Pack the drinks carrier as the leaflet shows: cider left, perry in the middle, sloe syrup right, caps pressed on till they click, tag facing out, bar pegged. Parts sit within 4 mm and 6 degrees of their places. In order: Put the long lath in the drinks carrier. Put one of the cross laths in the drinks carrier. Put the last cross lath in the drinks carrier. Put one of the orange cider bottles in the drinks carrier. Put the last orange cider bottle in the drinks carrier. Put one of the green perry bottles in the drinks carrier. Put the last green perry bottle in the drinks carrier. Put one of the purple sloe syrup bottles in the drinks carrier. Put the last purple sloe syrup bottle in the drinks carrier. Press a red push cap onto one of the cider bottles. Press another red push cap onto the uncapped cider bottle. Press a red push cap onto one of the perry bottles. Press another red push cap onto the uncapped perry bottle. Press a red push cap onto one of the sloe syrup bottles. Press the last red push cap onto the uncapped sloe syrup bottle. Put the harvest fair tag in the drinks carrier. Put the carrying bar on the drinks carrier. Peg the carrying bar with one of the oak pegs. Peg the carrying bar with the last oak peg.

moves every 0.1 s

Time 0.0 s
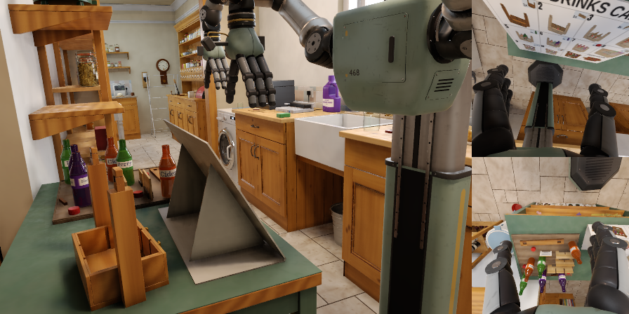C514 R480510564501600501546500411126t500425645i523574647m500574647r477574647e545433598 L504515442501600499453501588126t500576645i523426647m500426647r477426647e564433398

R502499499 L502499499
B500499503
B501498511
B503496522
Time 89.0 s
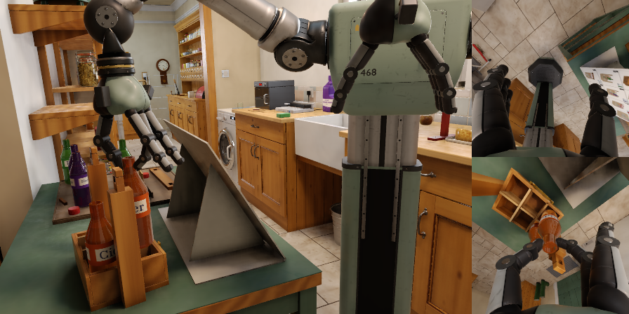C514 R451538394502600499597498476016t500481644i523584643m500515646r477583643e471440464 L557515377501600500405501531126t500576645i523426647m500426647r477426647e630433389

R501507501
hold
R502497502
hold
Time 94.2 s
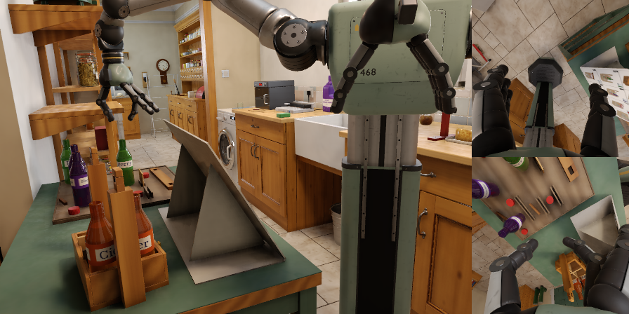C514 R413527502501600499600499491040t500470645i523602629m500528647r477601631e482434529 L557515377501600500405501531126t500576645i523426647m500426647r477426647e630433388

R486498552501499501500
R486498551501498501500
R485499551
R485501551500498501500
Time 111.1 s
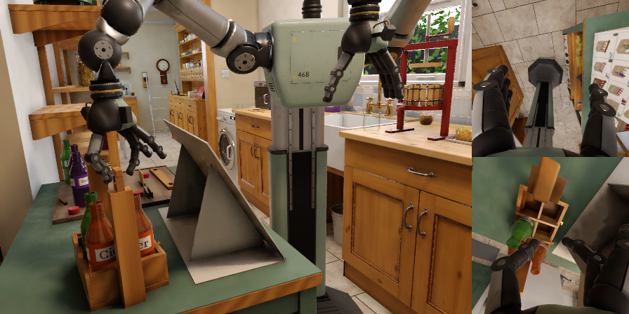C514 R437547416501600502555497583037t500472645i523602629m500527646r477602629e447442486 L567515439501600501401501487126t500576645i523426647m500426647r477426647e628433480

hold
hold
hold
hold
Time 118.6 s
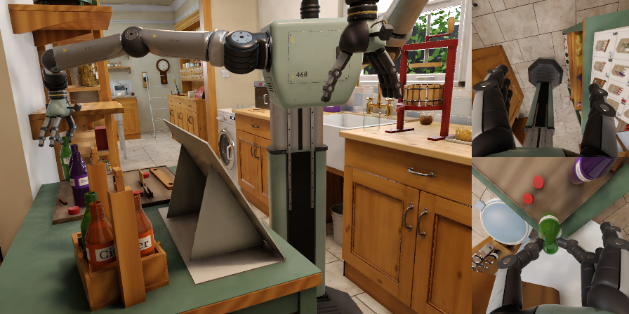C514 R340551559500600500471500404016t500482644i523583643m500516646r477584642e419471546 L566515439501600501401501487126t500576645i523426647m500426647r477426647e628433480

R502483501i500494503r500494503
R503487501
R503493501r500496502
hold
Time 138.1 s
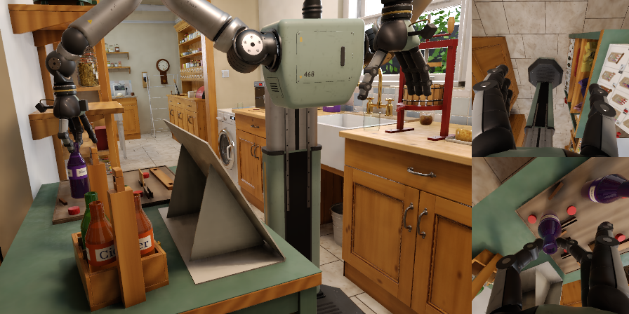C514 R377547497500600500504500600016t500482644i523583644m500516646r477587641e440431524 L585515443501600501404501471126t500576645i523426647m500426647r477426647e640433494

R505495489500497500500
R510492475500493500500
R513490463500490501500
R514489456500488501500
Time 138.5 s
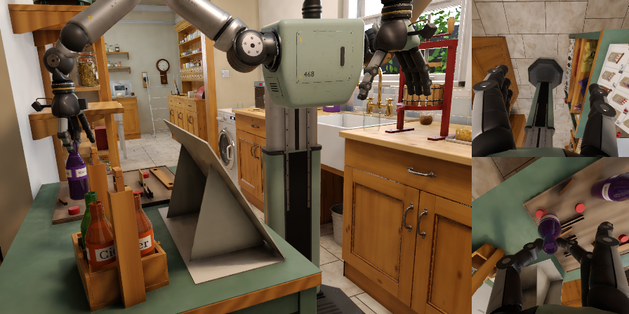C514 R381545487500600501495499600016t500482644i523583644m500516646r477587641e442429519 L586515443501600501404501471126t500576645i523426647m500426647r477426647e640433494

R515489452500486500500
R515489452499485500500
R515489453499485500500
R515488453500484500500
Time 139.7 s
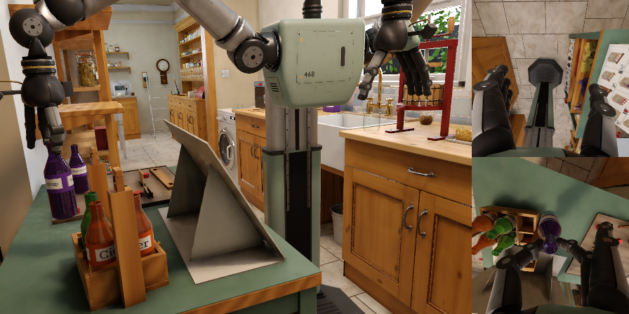C514 R401533423499600501429499571016t500482644i523583644m500516646r477587641e455433482 L586515443501600501404501471126t500576645i523426647m500426647r477426647e640433494

R516489459500486501500
R518489468499488500500
R524489485499490500500
R530489500499491500500
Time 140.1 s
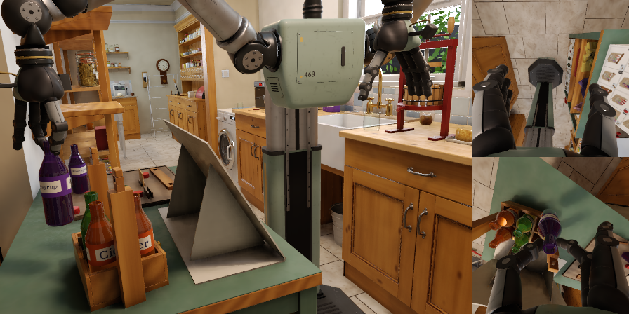C514 R410530408498600502417498556016t500482644i523583644m500516646r477587641e462434474 L585515443501600501404501471126t500576645i523426647m500426647r477426647e640433494

R530493509499493500500
R525498512500494500500
R515508508500496500500
R506514503
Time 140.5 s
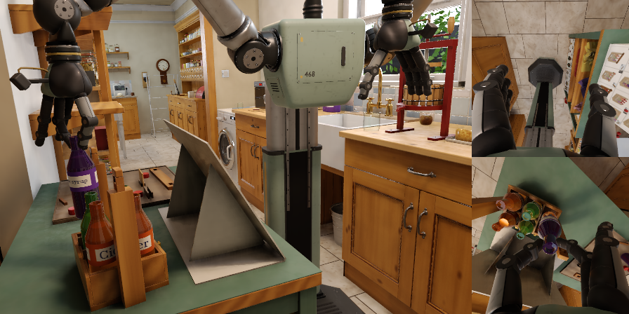C514 R420530412498600501413498548016t500482644i523583644m500516646r477587641e465428477 L586515443501600501404501471126t500576645i523426647m500426647r477426647e640433494

R502511502
hold
hold
hold
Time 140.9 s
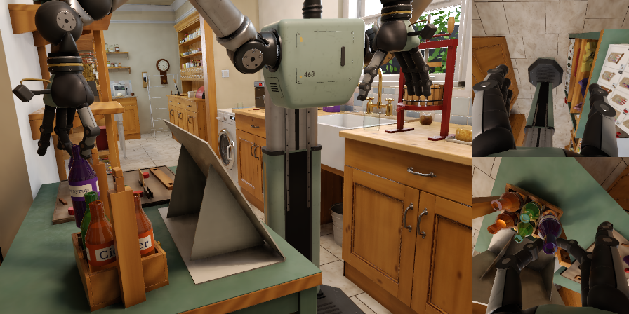C514 R420534412499600501413498548016t500482644i523583644m500516646r477587641e465429477 L585515443501600501404501471126t500576645i523426647m500426647r477426647e640433494

hold
hold
hold
hold
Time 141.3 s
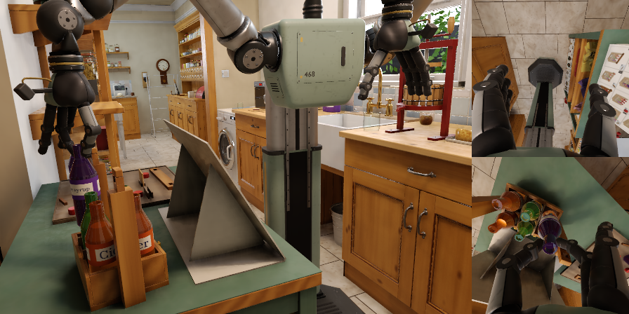C514 R420534412498600501413498548016t500482644i523583644m500516646r477587641e465429477 L586515443501600501404501471126t500576645i523426647m500426647r477426647e640433494

hold
hold
hold
hold
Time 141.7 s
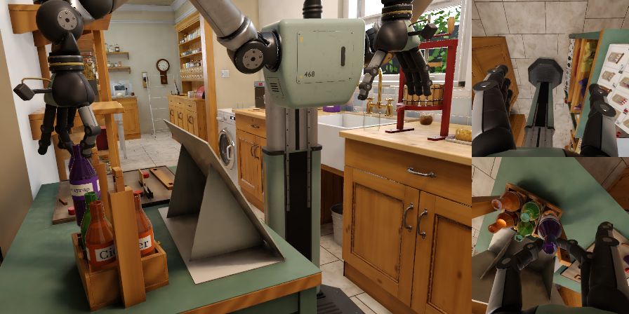C514 R420534412498600501413498548016t500482644i523583644m500516646r477587641e465429477 L586515443501600501404501471126t500576645i523426647m500426647r477426647e640433494

hold
hold
R501497502
hold
hold
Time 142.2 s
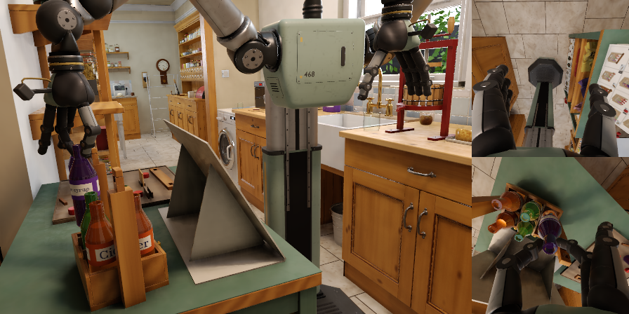C514 R420533412498600501413498548016t500482644i523583644m500516646r477587641e465428477 L586515443501600501404501471126t500576645i523426647m500426647r477426647e640433494

hold
R501503503
R502509504
R502513504e493509496
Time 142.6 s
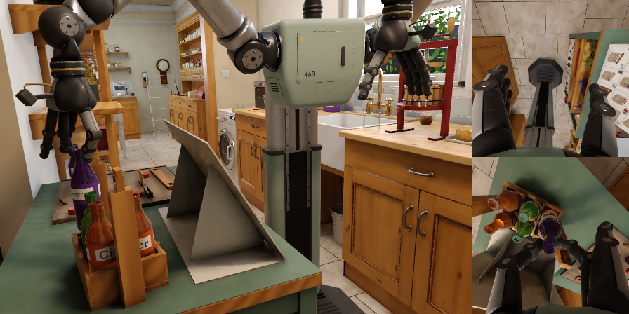C514 R420537413498600501413498548016t500482644i523583644m500516646r477587641e464429476 L586515443501600501404501471126t500576645i523426647m500426647r477426647e640433494

R501512502
R500506501
R501500501
hold
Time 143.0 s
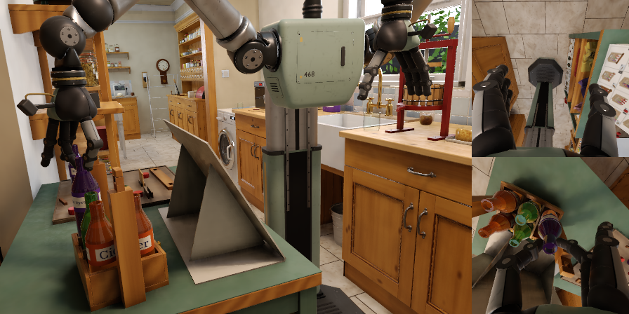C514 R420540413499600501413498548016t500482644i523583644m500516646r477587641e463431476 L586515443501600501404501471126t500576645i523426647m500426647r477426647e640433494

hold
R501507502
R500518501
R500523501
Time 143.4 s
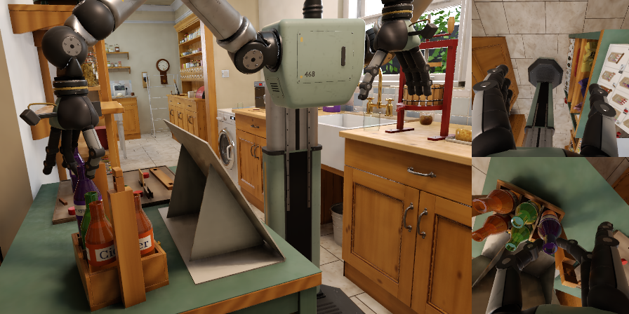C514 R420546413498600501413498548016t500482644i523583644m500516646r477587641e462434475 L586515443501600501404501471126t500576645i523426647m500426647r477426647e640433494

R500523500
R501520501
R501515502
R502507502
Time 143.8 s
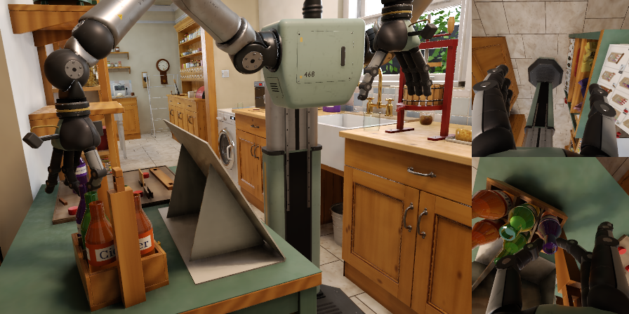C514 R420554412499600501412498548016t500482644i523583644m500516646r477587641e459439472 L586515443501600501404501471126t500576645i523426647m500426647r477426647e640433494

hold
R501500503
R500500502
R500501502t500513495i500504497m500479491
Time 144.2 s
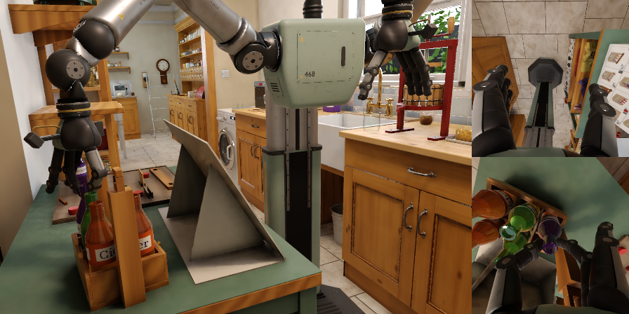C514 R420555413498600501412498548016t500482644i523583644m500516646r477587641e459439472 L586515443501600501404501471126t500576645i523426647m500426647r477426647e640433494

Rt500504499i500502499m500493498
R500500503t500499500i500501500m500500501r500501500
R500499502m500501500
hold
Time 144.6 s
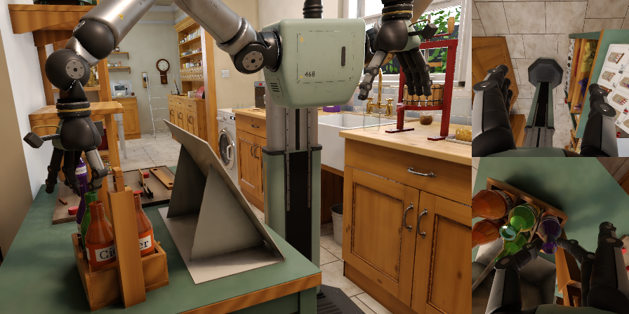C514 R420554413498600501412498548020t500480644i523583643m500517646r477587641e459439472 L586515443501600501404501471126t500576645i523426647m500426647r477426647e640433494

R501499502t500500499m500501499
R501498502t500497500i500503498m500504500r500502499
Rt500492500i500508495m500509500r500507496
Rt500490501i500513491r500510493
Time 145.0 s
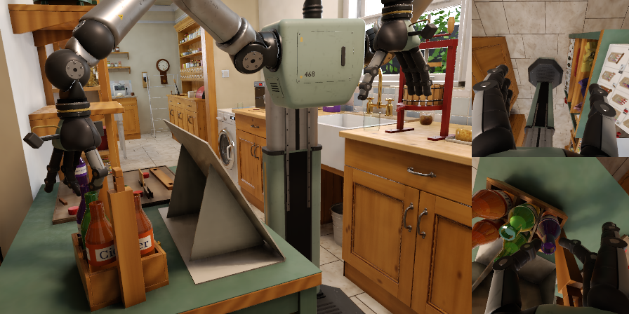C514 R420554413498600501413498548030t500475644i523589640m500523646r477592638e459439472 L586515443501600501404501471126t500576645i523426647m500426647r477426647e640433494

R501498502t500491501i500513491r500506495
Rt500497501i500509493r500504497
R501496502t500499500i500507494m500503500r500504497
R500487502r500505496
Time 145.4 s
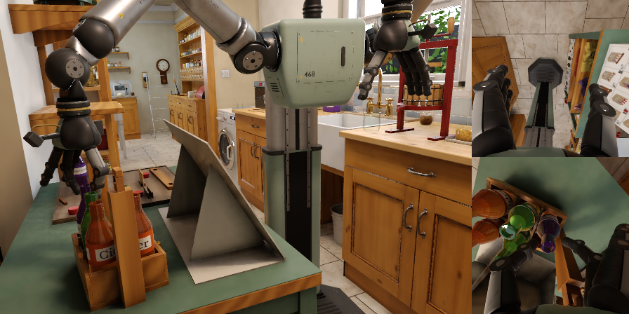C514 R420553413498600501413498548039t500470645i523600632m500527646r477596635e459439472 L586515443501600501404501471126t500576645i523426647m500426647r477426647e640433494

R497477502i500503497
R488474505500502500500r500504496
R477477509500504500500i500503497r500504496
R466480513500506500500
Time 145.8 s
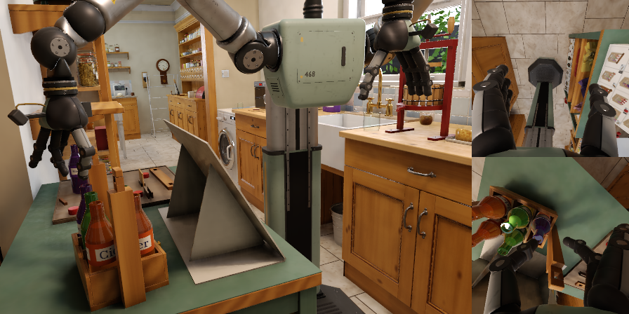C514 R413543415498600501415498552040t500470645i523600632m500529646r477598633e459435475 L586515443501600501404501471126t500576645i523426647m500426647r477426647e640433494

R461483520500507500500r500502498
R464487530500508500500
R471490540500509500500
R480494547500509500500r500506495
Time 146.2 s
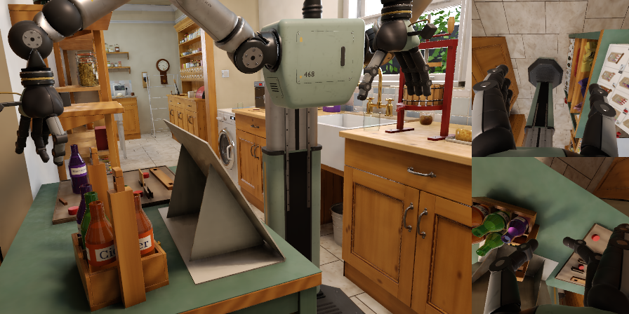C514 R397539428499600501422499563041t500470645i523600632m500529646r477597634e454435482 L585515443501600501404501471126t500576645i523426647m500426647r477426647e640433494

R484497551500509500500r500506495
R486499551500509500500r500506494
R486499551500510500500r500502498
R485499550500510500500r500502498
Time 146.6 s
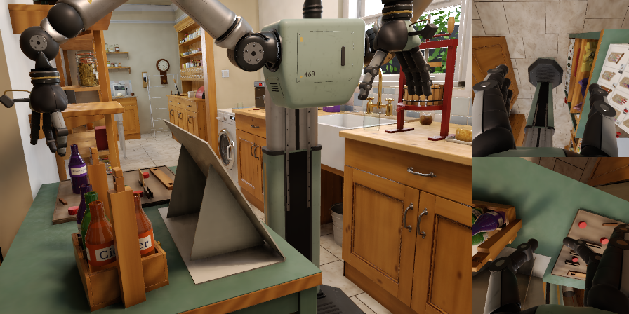C514 R390538450499600500432499573041t500470645i523600632m500529646r477600631e449430494 L586515443501600501404501471126t500576645i523426647m500426647r477426647e640433494

R485500550500510500500i500504496
R485499551500510500500
R485498551500510500500i500503497
R486499551501510500500
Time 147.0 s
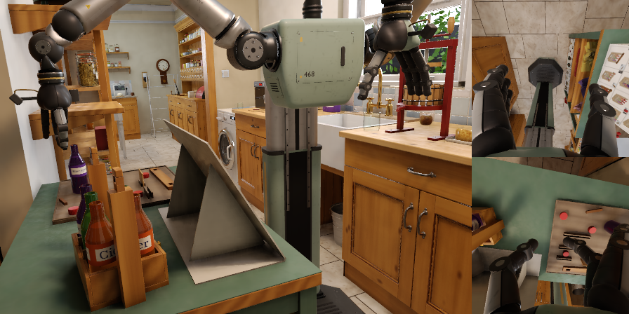C514 R382539471500600500444500583041t500470645i523600632m500529646r477601631e447427506 L586515443501600501404501471126t500576645i523426647m500426647r477426647e640433494

R486499551501510500500
R485499550500510500500i500503498
R485499550500510500500
R485499551500510500500i500503497e493504523
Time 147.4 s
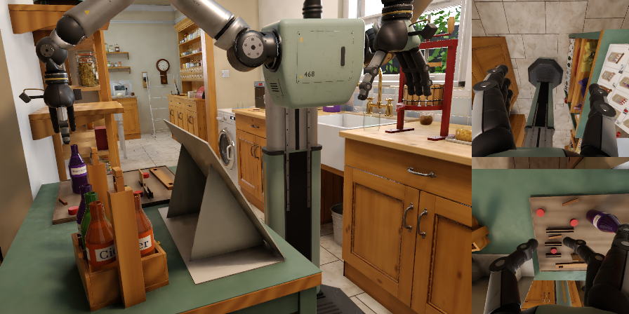C514 R375539493500600500457500590041t500470645i523601630m500529646r477601631e444427516 L586515443501600501404501471126t500576645i523426647m500426647r477426647e640433494

R485499551500509500500e493506523
R485499551500509500500i500501499
R486499551500508500500
R486499549500508501500
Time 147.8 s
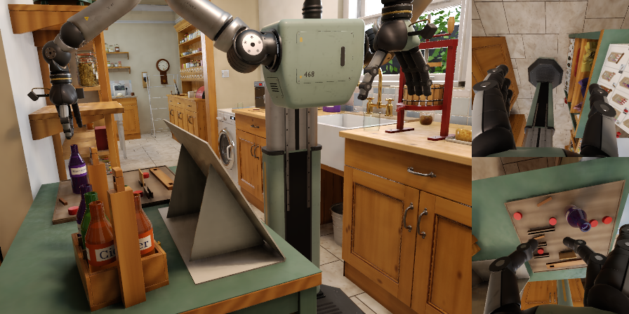C514 R367539515500600499469501595041t500470645i523603629m500529646r477601631e441429526 L586515443501600501404501471126t500576645i523426647m500426647r477426647e640433494

R487500547500507500500
R489502540501506500500
R491506529501504500500
R495512517
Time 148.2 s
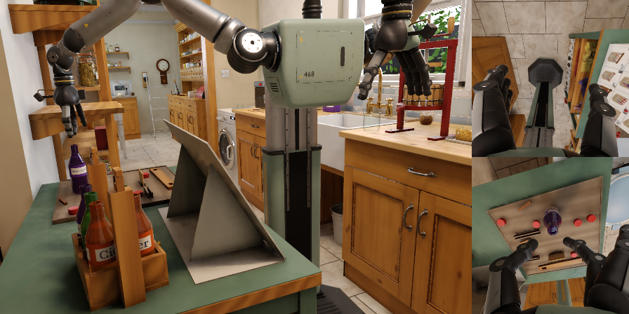C514 R362541529501600500477500597041t500470645i523603629m500529646r477601630e438434532 L586515443501600501404501471126t500576645i523426647m500426647r477426647e640433494

R499516507500501501500
R501511502
R501503501
hold
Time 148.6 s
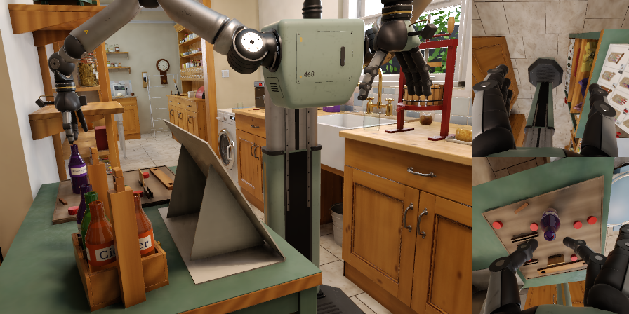C514 R362545530500600500478500597041t500470645i523603629m500529646r477601630e437436533 L586515443501600501404501471126t500576645i523426647m500426647r477426647e640433494

hold
hold
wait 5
R501500501
hold
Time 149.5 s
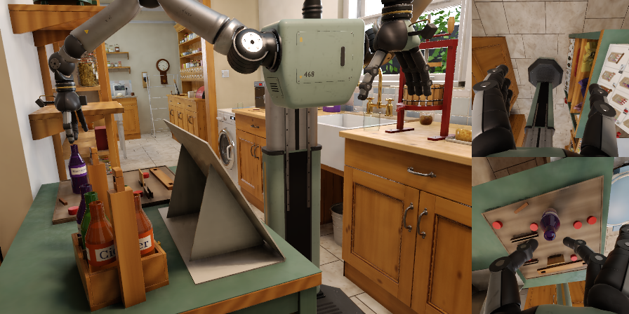C514 R362545530500600500478500597041t500470645i523603629m500529646r477601630e437436533 L586515443501600501404501471126t500576645i523426647m500426647r477426647e640433494

hold
hold
R500504501t500503500m500497500r500501499
R499510501t500505500m500496500
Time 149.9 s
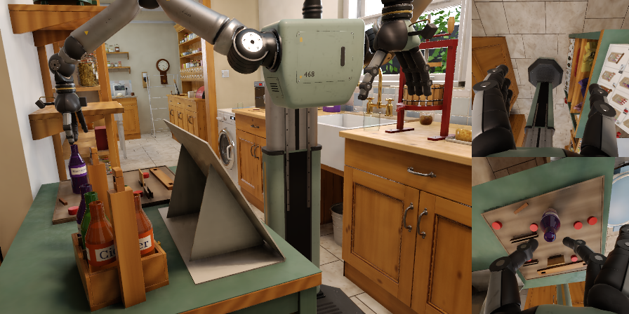C514 R362547530500600500478500597038t500471645i523603629m500527646r477601631e436437533 L586515443501600501404501471126t500576645i523426647m500426647r477426647e640433494

R499515501
R500517501500500499500t500504500m500496500r500502498
R500514501t500504500m500496500
R501509501t500504500
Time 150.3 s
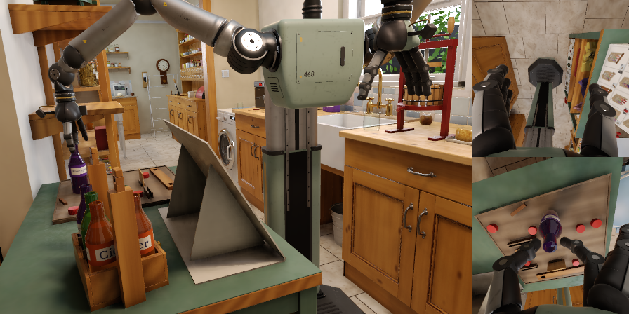C514 R361553530501600500478500597029t500476645i523603629m500523646r477600631e433441532 L585515443501600501404501471126t500576645i523426647m500426647r477426647e640433494

R501504502t500504500m500496500
Rt500504500m500496500
Rt500504500
Rt500504500m500496500
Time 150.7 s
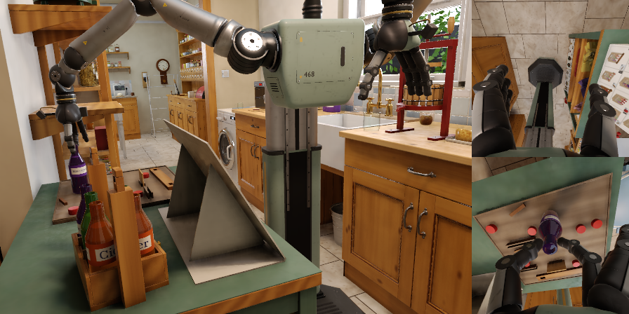C514 R361554530501600500478500597020t500480645i523603629m500519646r477600632e433442532 L586515443501600501404501471126t500576645i523426647m500426647r477426647e640433494

Rt500499500m500496500
Rm500499500
Rt500507498i500498502m500491497r500501499
R501499501t500516494i500494505m500482492r500498501
Rt500521492m500475488r500495504
